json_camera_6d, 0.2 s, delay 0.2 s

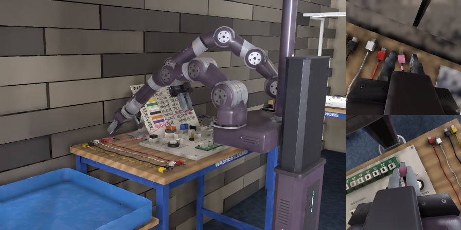R 66 -28 1634, 31 90 -30, -82 10 -56, 17. L -299 72 1827, -62 63 47, 49 -17 86, 34. Base. Camera 479, 1 -98 -20
{"right": {"position": [0.066, -0.028, 1.634], "rotation": [0.472, -0.419, -0.775, -0.825, 0.100, -0.557], "gripper": 0.017}, "left": {"position": [-0.299, 0.072, 1.827], "rotation": [-0.617, -0.761, 0.202, 0.486, -0.167, 0.858], "gripper": 0.034}, "base": [0.000, 0.000, 0.000]}

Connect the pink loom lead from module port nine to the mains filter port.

{"right": {"position": [0.066, -0.028, 1.634], "rotation": [0.472, -0.420, -0.775, -0.825, 0.099, -0.557], "gripper": 0.000}, "left": {"position": [-0.303, 0.102, 1.837], "rotation": [-0.603, -0.784, 0.145, 0.435, -0.170, 0.884], "gripper": 0.034}, "base": [0.000, 0.000, 0.000]}
